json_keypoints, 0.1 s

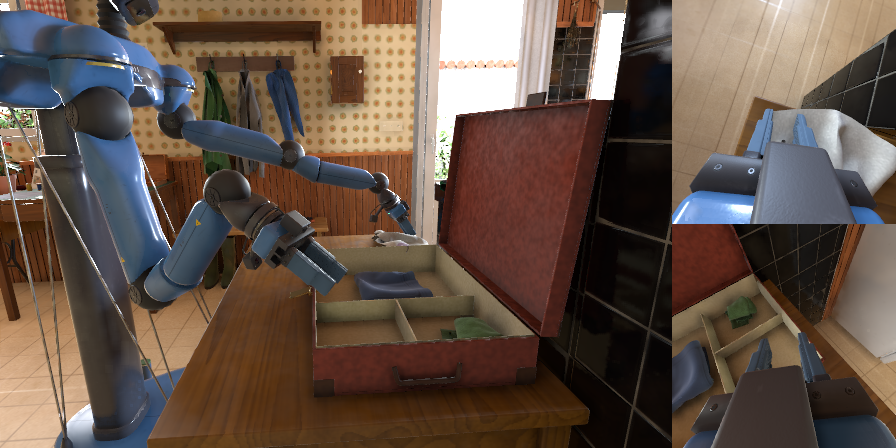R 524 -478 165, 74 -35 -57, -43 -90 0, 40. L 845 288 19, 54 8 -84, 15 -99 0, 32. Base. Camera 505 -1019 388, 5 97 -24, 100 -6 -2
{"right": {"points": [435.4, -435.4, 234.0, 537.0, -450.7, 165.2, 511.3, -504.7, 165.2]}, "left": {"points": [779.8, 278.7, 119.2, 848.5, 262.7, 18.8, 841.1, 313.7, 18.8]}, "base": [0.0, 0.0, 0.000]}

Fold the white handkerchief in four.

{"right": {"points": [435.8, -435.2, 233.9, 537.4, -450.5, 165.1, 511.7, -504.5, 165.1]}, "left": {"points": [779.0, 278.8, 117.8, 847.0, 267.8, 17.4, 841.0, 308.9, 17.4]}, "base": [0.0, -0.1, 0.000]}
